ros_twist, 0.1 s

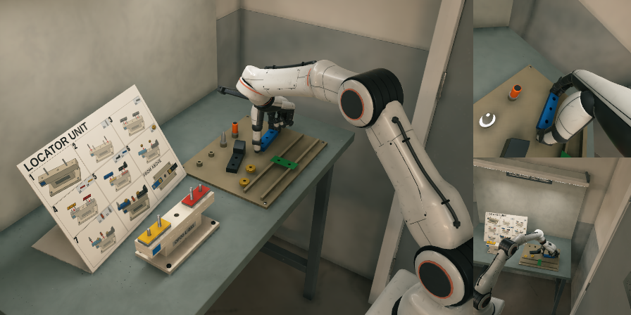R 744 -319 21, 0 -2 -100, 22 -98 2, 107, tips 22 3 176, 33 132 178, 9 131 178, -14 57 94, -30 56 84. Camera -33 748 882, 52 -62 -58, -76 -65 0

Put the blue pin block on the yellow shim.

twist: {linear: {x: -0.002, y: -0.001, z: 0.003}, angular: {x: 0.00, y: 0.00, z: 0.00}}
gripper: {position: 0.088}
thumb: {thumb_x: 0.005, thumb_y: 0.139, thumb_z: -0.003}
index: {index_x: -0.005, index_y: -0.071, index_z: 0.005}
middle: {middle_x: 0.000, middle_y: -0.066, middle_z: -0.004}
ring: {ring_x: 0.000, ring_y: 0.000, ring_z: -0.015}
little: {little_x: -0.002, little_y: 0.000, little_z: -0.015}
